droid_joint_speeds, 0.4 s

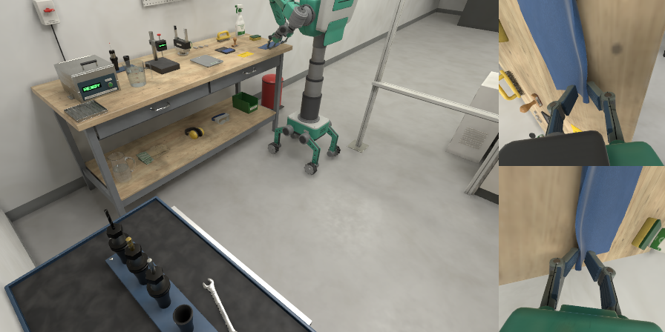R joints 108 20 40 122 -143 -55 31, 489 -143 924, 58 7 -81, 81 10 58, 13. L joints 118 -11 36 116 -124 -52 59, 460 53 923, 58 7 -81, -80 -10 -59, 17. Torso joints 404. Base. Camera -1220 2013 1694, 54 -56 -63, -71 -70 1

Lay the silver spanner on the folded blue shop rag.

[0.01, 0.01, 0.00, 0.03, 0.00, -0.02, 0.01, 0.86, 0.05, 0.01, 0.03, 0.05, 0.03, -0.01, 0.00, 0.85, 0.000, 0.000, 0.000, 0.000]
